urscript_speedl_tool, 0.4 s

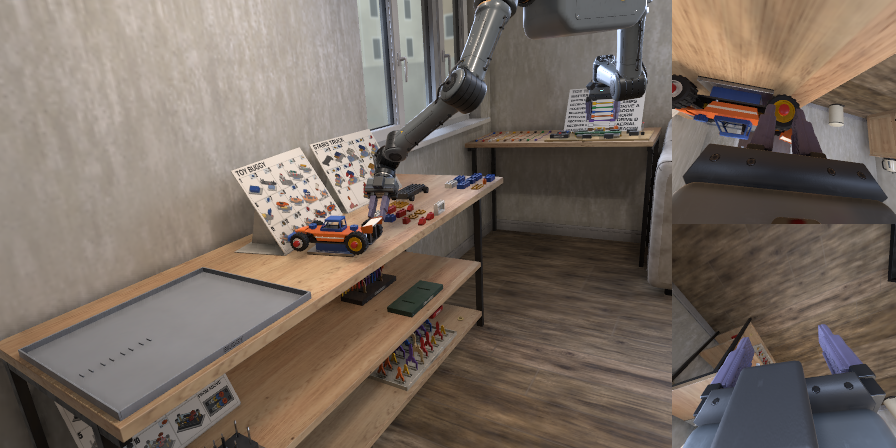R 1087 266 2034, 0 100 0, 66 0 -75, 94. L 82 413 1421, -29 72 -64, 91 0 -41, 26. Base. Camera 1250, -3 29 96, 99 11 0

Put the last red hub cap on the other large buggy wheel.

speedl(in_tool([0.000, 0.000, 0.000, 0.00, 0.00, 0.00]), a=5) # right
rq_move(0) # right
speedl(in_tool([-0.065, 0.030, -0.159, -0.02, 0.40, -0.01]), a=5) # left
rq_move(185) # left
set_base([0.000, 0.000, 0.000])
